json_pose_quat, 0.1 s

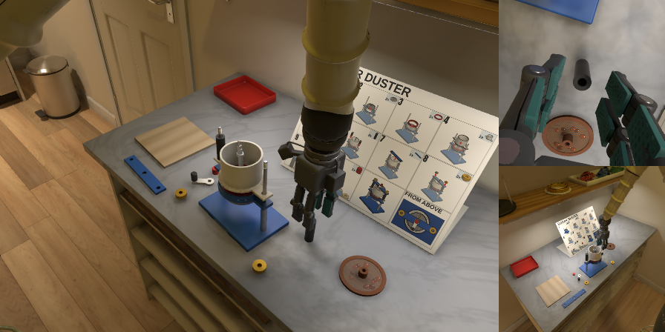R 512 -594 90, 0 0 -100, 86 -51 0, 44. Base. Camera -47 -654 680, 72 25 -65, 33 -94 0
{"arm": {"position": [0.512, -0.594, 0.090], "rotation": [0.001, 0.870, 0.493, -0.001], "gripper": 0.044}, "base": [0.000, 0.000, 0.000]}

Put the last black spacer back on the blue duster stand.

{"arm": {"position": [0.512, -0.595, 0.066]}}
